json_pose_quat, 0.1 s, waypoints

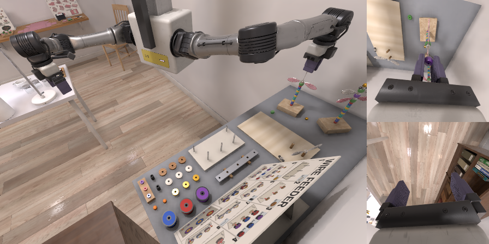R 559 -81 1087, 0 0 -100, 0 100 0, 94. L -122 719 1043, 0 -1 -100, -94 33 0, 17. Base. Camera 693 727 1450, -50 -48 -72, -61 79 -10
{"right": {"position": [0.559, -0.081, 1.087], "rotation": [0.000, 0.000, -1.000, 0.000], "gripper": 0.094}, "left": {"position": [-0.122, 0.719, 1.043], "rotation": [0.003, 0.578, -0.816, 0.002], "gripper": 0.017}, "base": [0.000, 0.000, 0.000]}

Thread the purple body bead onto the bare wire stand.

{"left": {"position": [-0.121, 0.718, 1.039], "rotation": [0.002, 0.578, -0.816, 0.002], "gripper": 0.014}, "base": [0.000, 0.000, 0.001]}
